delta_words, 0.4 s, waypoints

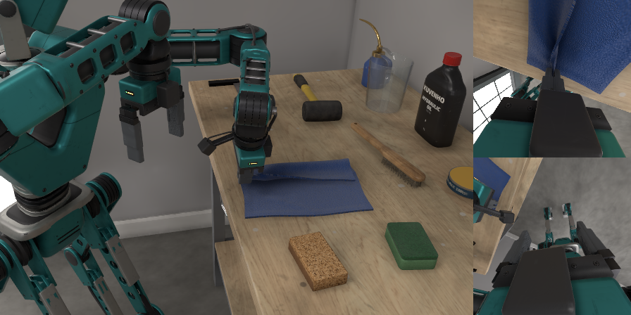R -135 406 703, 0 100 0, -55 0 -84, 94. L 21 571 838, -5 94 34, 16 34 -93, 4. Camera 1486, 0 53 85, 100 -1 0

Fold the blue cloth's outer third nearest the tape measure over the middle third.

R down 1 L left 1 down 7 near 3 cw 2 close 4
